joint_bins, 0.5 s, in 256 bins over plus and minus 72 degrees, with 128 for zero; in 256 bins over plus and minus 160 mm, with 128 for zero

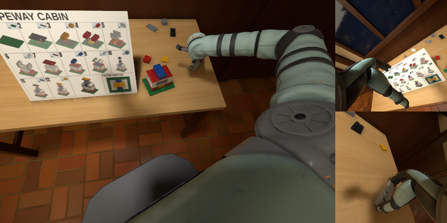R joints 58 75 -73 92 67 -85 140, 520 -473 718, 0 0 -100, 40 -92 0, 59, tips 13 2 105, 18 73 105, 4 73 105. L joints 150 49 -94 100 131 -95 109, 468 3 1178, 0 0 -100, -100 0 0, 81, tips 13 10 103, 18 -89 104, 3 -90 105. Torso joints 178. Base. Head -30 55. Camera 159 -38 1272, 31 -29 -91, -49 -87 10

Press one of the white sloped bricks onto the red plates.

131 135 131 137 133 125 124 139 128 128 128 128 128 128 128 128 128 128 128 128 128 128 128 128 255 128 128 128 128 128 128 128 128 128 128 128 128 128 128 128
